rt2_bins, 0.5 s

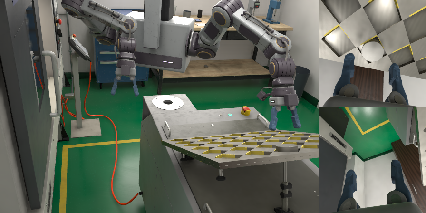R 329 -34 1243, 45 13 -88, -31 95 -2, 72. L 421 523 1270, 42 22 -88, -47 88 0, 72. Base. Camera 1287 310 1738, -86 -19 -47, -24 97 6

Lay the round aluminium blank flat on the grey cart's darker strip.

0 128 128 128 128 128 128 0 132 130 120 128 128 128 0 128 128 128
